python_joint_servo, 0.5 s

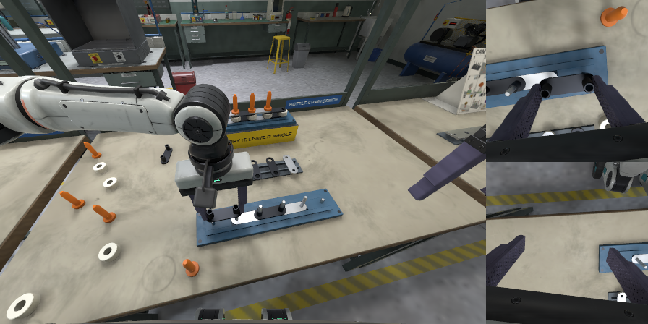R joints 107 84 -76 120 -72 115 -140, 315 -389 198, 0 0 -100, 0 100 0, 128. L joints 99 24 -92 118 98 -88 105, 338 49 80, 0 0 -100, -19 98 0, 79. Torso joints 329. Base. Camera 150 0 448, 69 0 -72, 0 -100 0
right.servo_j([1.871, 1.468, -1.332, 2.091, -1.254, 2.014, -2.443])
right.gripper.move(0.128)
left.servo_j([1.726, 0.425, -1.603, 2.063, 1.710, -1.528, 1.829])
left.gripper.move(0.079)
torso.move(0.329)
base.move(0.000, 0.000, 0.000)

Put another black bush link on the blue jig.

left.servo_j([1.685, 0.415, -1.640, 2.070, 1.652, -1.497, 1.853])
left.gripper.move(0.066)
